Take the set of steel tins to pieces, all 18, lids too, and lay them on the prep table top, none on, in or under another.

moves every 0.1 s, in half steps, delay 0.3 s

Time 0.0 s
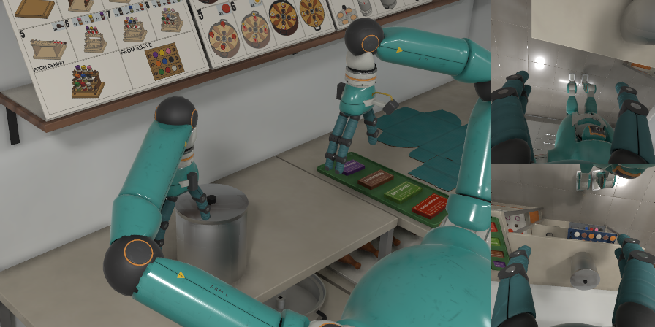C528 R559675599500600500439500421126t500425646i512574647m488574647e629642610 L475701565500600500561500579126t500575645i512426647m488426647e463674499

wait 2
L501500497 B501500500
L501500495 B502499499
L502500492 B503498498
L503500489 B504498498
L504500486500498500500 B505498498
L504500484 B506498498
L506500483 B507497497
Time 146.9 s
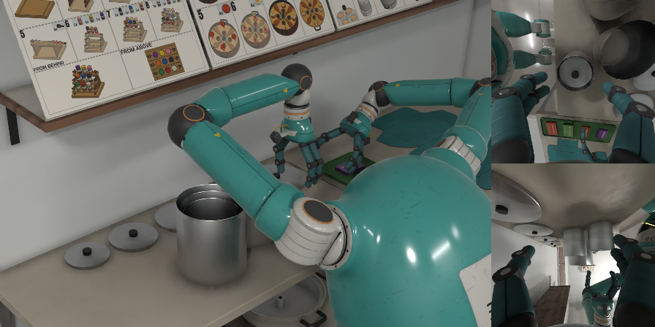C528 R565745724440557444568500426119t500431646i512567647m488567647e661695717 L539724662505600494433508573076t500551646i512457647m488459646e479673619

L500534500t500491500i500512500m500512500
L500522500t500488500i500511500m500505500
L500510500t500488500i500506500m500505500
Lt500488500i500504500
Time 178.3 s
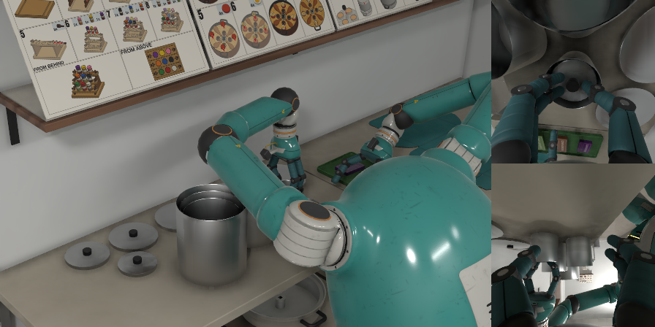C528 R578755704444564448568500427100t500441645i512558647m488558647e670681706 L533752696504600495433507574025t500522646i512480647m488480646e492692635

hold
Lt500496500i500506500m500505500
hold
Lt500496500
Lt500495500i500506500m500501500
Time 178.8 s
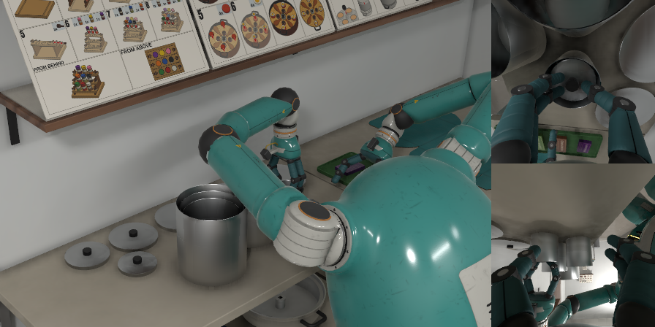C528 R578755704444564448568500427100t500441645i512558647m488558647e670681706 L533752697504600495433507574024t500521645i512480647m488480646e492692636

Li500506500
Lt500495500i500501500m500499500
Lt500496499i500504498m500504499
Lt500487494i500512495m500511496
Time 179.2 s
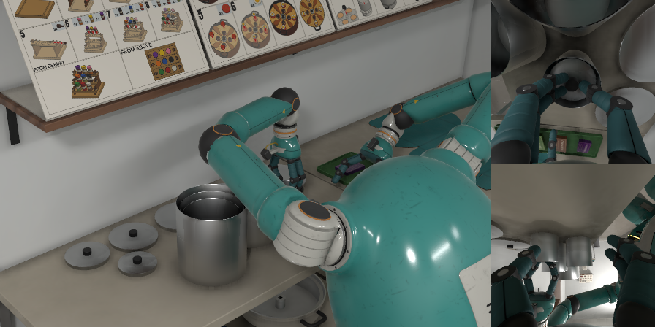C528 R578755704444564448568500427100t500441645i512558647m488558647e670681706 L533752697504600495433507574015t500517646i512486648m488483647e492692636

Lt500479489i500519491m500519493
Lt500476487i500521490m500519492
Lm500519492
hold
L502500499
L500498500
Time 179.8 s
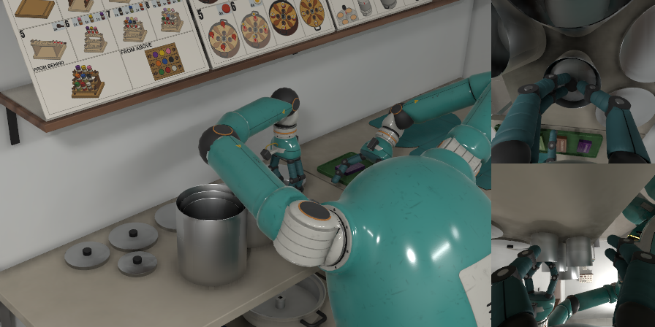C528 R578755704444564448568500427100t500441645i512558647m488558647e670681706 L533752697505600495433507574010t500514644i512488646m488485646e492692636

L500496500
L500492500
L500490500
L500490500
L500492500
L500492500
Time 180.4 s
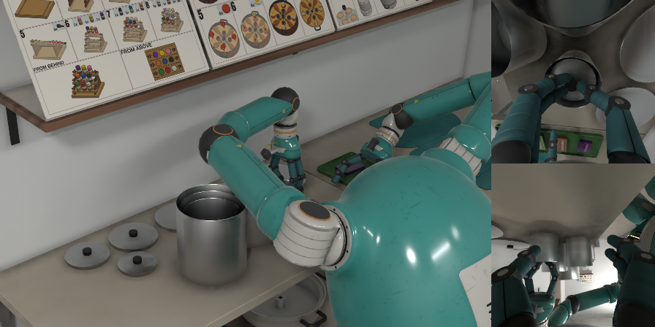C528 R578755704444564448568500427100t500441645i512558647m488558647e670681706 L533751697505600494433507574009t500513644i512488646m488485646e492692636

L498490501
L500490500
L500492500
L500494500
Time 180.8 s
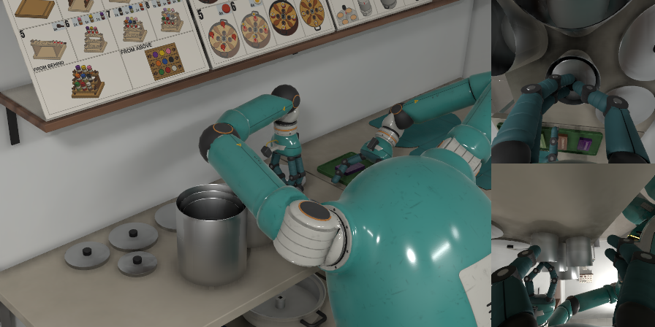C528 R578755704444564448568500427100t500441645i512558647m488558647e670681706 L533750697504600495433507574000t500508642i512494644m488488645e492691635

hold
hold
hold
L500488500
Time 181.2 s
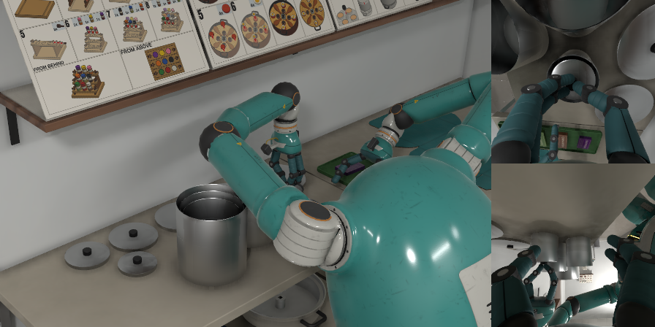C528 R578755704444564448568500427100t500441645i512558647m488558647e670681706 L533748697504600495433507574000t500508642i512494644m488488645e492690635

L500478500
L500466500
L501456497
L501448497
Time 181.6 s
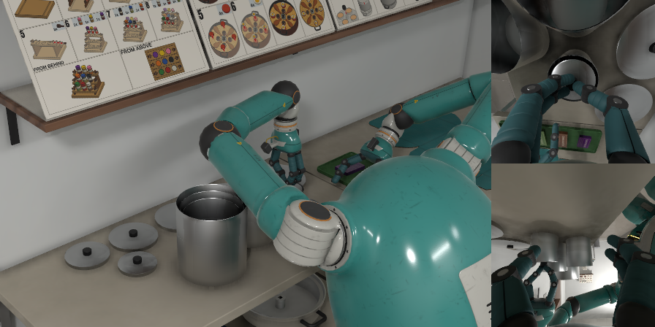C528 R578755704444564448568500427100t500441645i512558647m488558647e670681706 L533746697504600495433507574000t500508642i512494644m488488645e492689635

L500446500
L500442500
L503444498
L519458493
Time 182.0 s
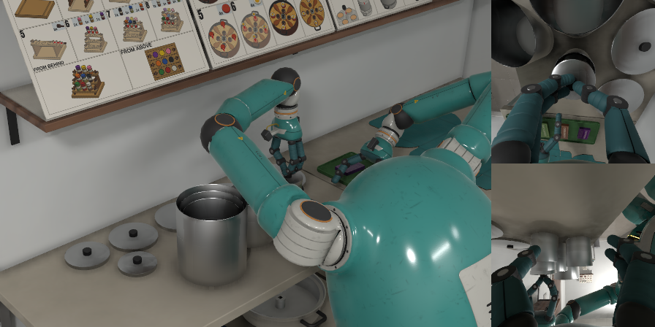C528 R578755704444564448568500427100t500441645i512558647m488558647e670681706 L533736696504600495433507574000t500508642i512494644m488488645e493684635

L537474485
L550486482
L552496481
L553500480
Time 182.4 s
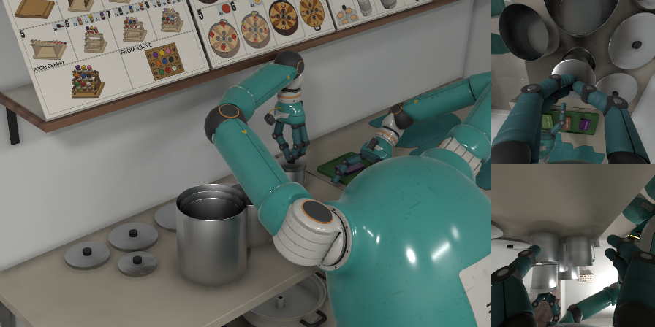C528 R578755704444564448568500427100t500441645i512558647m488558647e670681706 L537727695504600495433507574000t500508642i512494644m488488645e496679635

L552500478
L552498478
L552500481
L550510482
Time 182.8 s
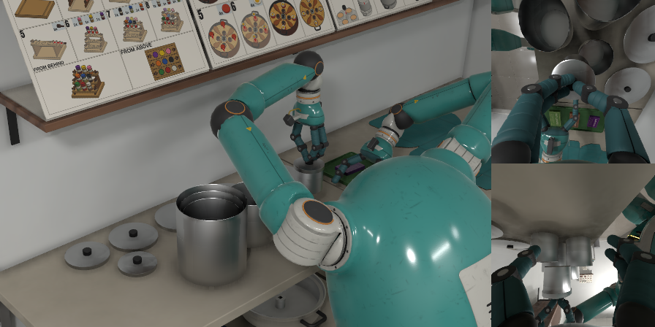C528 R578755704444564448568500427100t500441645i512558647m488558647e670681706 L548726690504600495433507574000t500508642i512494644m488488645e499677636

L542522485
L524536490
L510550497
L500554500
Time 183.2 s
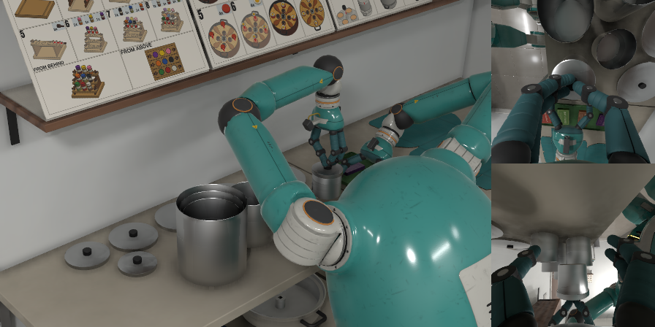C528 R578755704444564448568500427100t500441645i512558647m488558647e670681706 L559729687504600495433507574000t500508642i512494644m488488645e503678638

L498554501
L500550500
L502544499
L500534500
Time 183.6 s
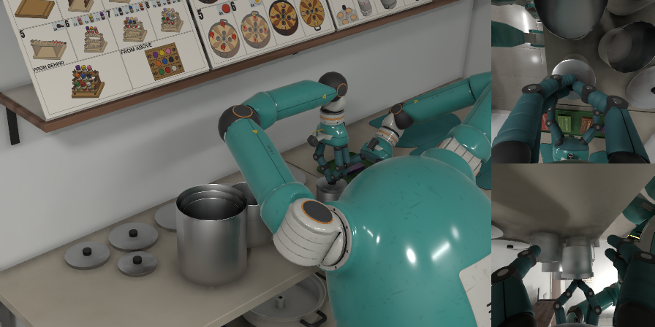C528 R578755704444564448568500427100t500441645i512558647m488558647e670681706 L560740686504600495433507574000t500508642i512496644m488488646e502683639

L499524498
L499512498
hold
hold
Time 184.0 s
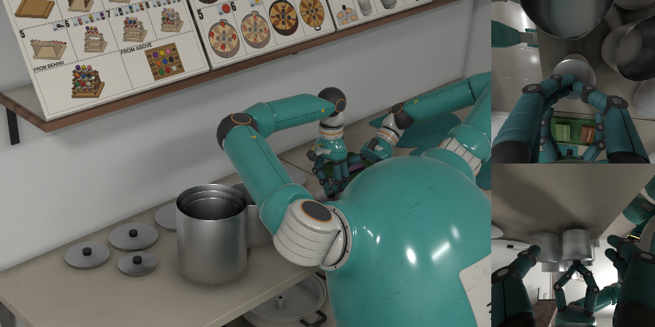C528 R578755704444564448568500427100t500441645i512558647m488558647e670681706 L560748686504600494433507574000t500508642i512496643m488488646e501688640

hold
L500500500
L501504502
L500506500
L500506500
L500506500
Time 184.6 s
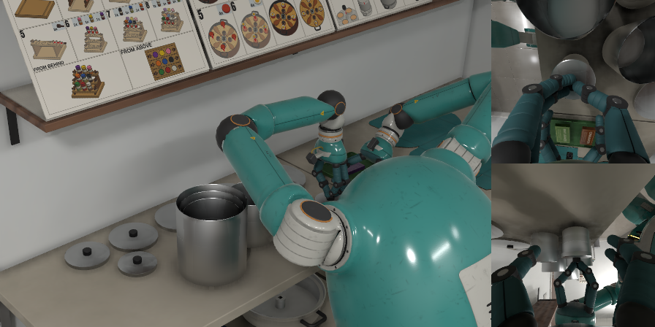C528 R578755704444564448568500427100t500441645i512558647m488558647e670681706 L560749686504600495433507574000t500508642i512496643m488488646e501688640

L500506500
L500506500t500485492i500509496
L500510500t500489495i500510496m500509497
L500500500t500509507i500495505m500494505
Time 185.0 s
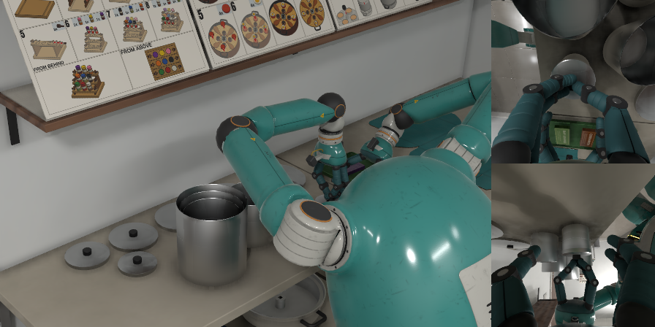C528 R578755704444564448568500427100t500441645i512558647m488558647e670681706 L560751686504600495433507574000t500502639i512498642m488496642e501689640

Lt500507506i500496505m500496505
Lt500504505i500498504m500498504
Lt500501503i500499502m500501502
Lt500497499i500503499m500503499
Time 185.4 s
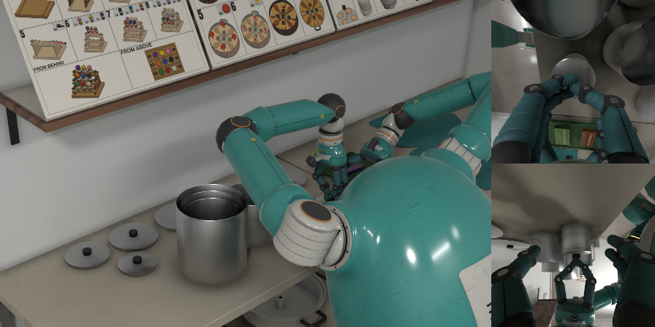C528 R578755704444564448568500427100t500441645i512558647m488558647e670681706 L560751686505600495433507574000t500505643i512497645m488495645e501689640

Lt500489494i500510495m500510495
R495504496 L500506500t500493496i500506497m500506497
R489512490 L500502500t500505500i500495500m500496500
R480522482 L498500501t500516502i500484501m500485501
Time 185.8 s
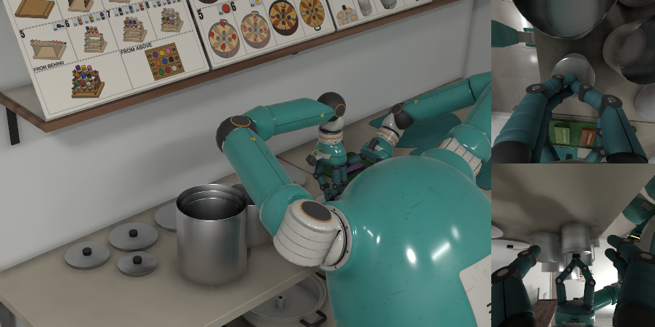C528 R578755704444564448568500427100t500441645i512558647m488558647e670682707 L560750686505600495433507574000t500504644i512497646m488495646e501689640

R471528475 Lt500518502i500482501m500484501
R465530465 Lt500516502
R459532459 Lt500508501
R457528458
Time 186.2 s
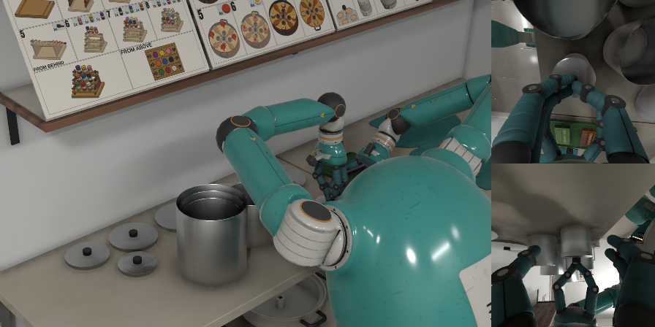C528 R574760700444564447568500427100t500441645i512558647m488558647e669686709 L560750686504600495433507574011t500514645i512487646m488486646e501689640

R457520463
R466512469 Lm500499500
R475508478
R486504488 Lt500499500
